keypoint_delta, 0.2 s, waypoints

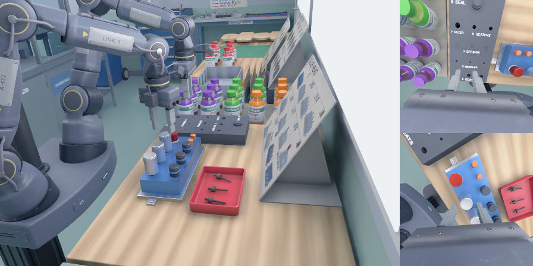R -132 384 845, 0 100 0, 83 0 -56, 47. L -68 368 1077, 0 100 0, -23 0 -97, 28. Base. Camera 475, -3 44 90, 100 7 0

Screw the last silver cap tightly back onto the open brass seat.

R469439435489500505512500491 L499500500502500499502500499 B500500500
